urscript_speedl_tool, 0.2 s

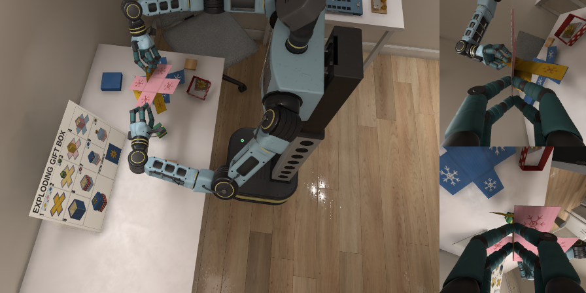R -247 1087 759, 19 84 -51, 88 -38 -29, 0, tips 18 -4 129, 19 6 130, -19 6 131, -19 -5 129. L -259 1089 579, -3 13 99, 33 94 -11, 0, tips 18 5 129, 19 -8 131, -19 -2 128, -19 6 131. Base. Camera 2118, 2 93 37, 100 -2 0

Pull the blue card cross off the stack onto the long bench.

speedl(in_tool([0.000, 0.000, 0.000, 0.00, 0.00, 0.00]), a=5) # right
rq_move(255) # right
set_thumb([0.000, 0.000, 0.000]) # right
set_index([0.000, 0.000, 0.000]) # right
set_middle([0.000, 0.000, 0.000]) # right
set_ring([0.000, 0.000, 0.000]) # right
speedl(in_tool([0.000, 0.000, 0.000, 0.00, 0.00, 0.00]), a=5) # left
rq_move(244) # left
set_thumb([0.000, 0.035, 0.006]) # left
set_index([0.000, -0.038, 0.005]) # left
set_middle([0.000, -0.039, 0.007]) # left
set_ring([0.000, 0.039, 0.006]) # left
set_base([0.000, 0.000, 0.00])
